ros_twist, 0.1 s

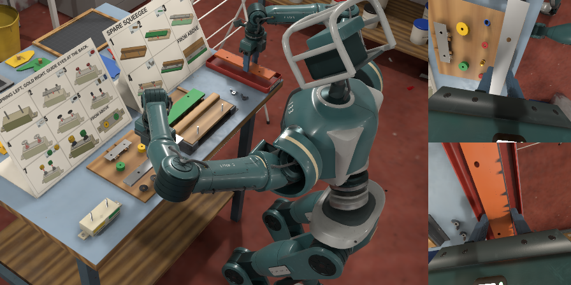R 459 -325 49, 0 1 -100, -2 -100 -1, 49. L 413 287 97, 1 1 -100, -100 1 -1, 29. Base. Camera -297 1146 1227, 37 -62 -69, -83 -56 5

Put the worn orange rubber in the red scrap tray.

right_twist: {linear: {x: 0.001, y: 0.005, z: -0.072}, angular: {x: 0.00, y: 0.00, z: 0.04}}
right_gripper: {position: 0.039}
left_twist: {linear: {x: 0.000, y: 0.000, z: 0.000}, angular: {x: 0.00, y: 0.00, z: 0.00}}
left_gripper: {position: 0.000}
cmd_vel: {linear: {x: 0.000, y: 0.000}, angular: {z: 0.00}}
